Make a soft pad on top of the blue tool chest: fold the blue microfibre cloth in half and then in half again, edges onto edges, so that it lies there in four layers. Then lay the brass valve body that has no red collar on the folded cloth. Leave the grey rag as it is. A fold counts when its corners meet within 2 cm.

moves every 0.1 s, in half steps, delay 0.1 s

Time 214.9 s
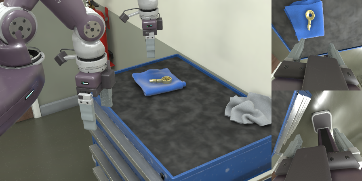C530 R470626437499600500470499405094e427516418 L505637557500600500501500400071e462535526

hold
hold
hold
hold
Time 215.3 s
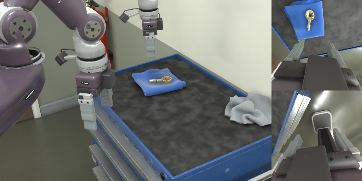C530 R470626437499600500470499405094e427516418 L505637557500600500501500400071e462535526

hold
hold
hold
hold
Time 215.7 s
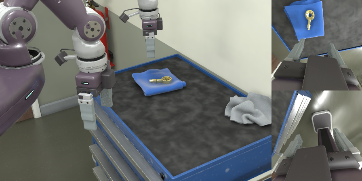C530 R470626437499600500470499405094e427516418 L505637557500600500501500400071e462535526

done
